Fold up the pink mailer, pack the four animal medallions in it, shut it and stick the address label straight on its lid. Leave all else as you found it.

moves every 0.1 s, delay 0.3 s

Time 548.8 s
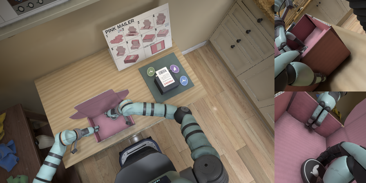C574 R458760281500600500400500497047t513508605i518568605m503569605e553713274 L428762256507600504411508455005t512454602i517437605m504436604e388698179

hold
R501499500
hold
hold
R501500499t500518498i500489499
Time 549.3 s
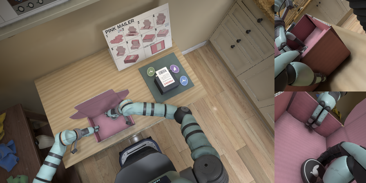C574 R458760281500600500400500497047t514508605i517568605m504569606e554713274 L428762256507600504411508455005t512454602i517437605m504436604e388698179

R501502499
R501503499
R501503499
R501503500
R500499500 L500499500500500500500
hold
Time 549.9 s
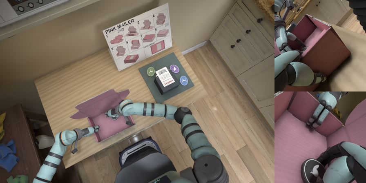C574 R458761281500600500400500497047t513508605i517568605m504569606e554713274 L428762256506600504411507455005t512454602i517437605m504436604e388698179

hold
R501498499
hold
hold
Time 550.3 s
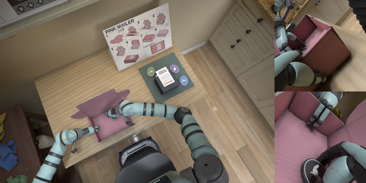C574 R458762281500600500400500497047t513508605i517568605m504569606e554714273 L428762257505600503411506455005t512455603i517437605m504436604e388697180

Rt500515498i499489499m500495499
Rt500507500i500495500m500498500
Rt500499500i500501500m500501500
Rt500499500i500501500
Rt500499500i500502500m500502500
Rt500498500i500502500m500502500
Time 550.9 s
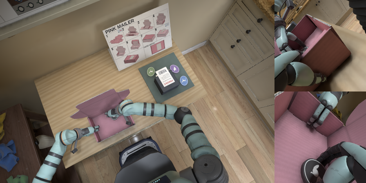C574 R458762281500600500400500497048t513508605i517568606m504569606e554714273 L428762257506600503411506455005t512455603i517437605m504436604e388697180

Rt500496500i500504500m500504500
Rt500495500
hold
Rt500497500
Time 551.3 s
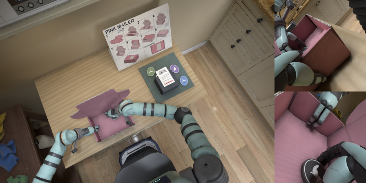C574 R458762281500600500400500497052t513506605i518571606m504572606e554714273 L428762257506600503411506455005t512455603i517437605m504436604e388697180

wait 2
R501490499t500496500i500504500m500504500
R501481498t500490499i500510500m500509500
R502476498t500488498i500513499m500514499
R502474499t500493499i500510499
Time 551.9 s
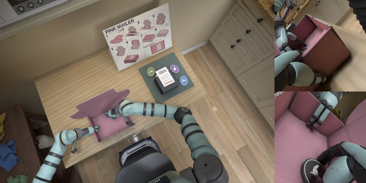C574 R458762281500600500400500497060t513501605i518574606m504575606e554714273 L428762257506600503411506455005t512455603i517437605m504436604e388697180

R504475499i500505499
R506475498m500502500 L501500499500500500500
R511475500500502500500 L501500499500500501500
R516475501499503500500 L502501499
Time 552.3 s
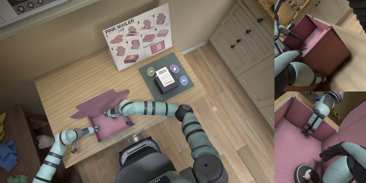C574 R459752280500600500400500497081t513490603i518587605m503587605e555710276 L428762257506600503411507455005t512454603i517437605m504436604e388697180

R523478504499505500500 L502501499500500501500
R529482506500506500500 L501501499499500501500
R534488508500508500500
R537492509500510500500 L501502499500500501500
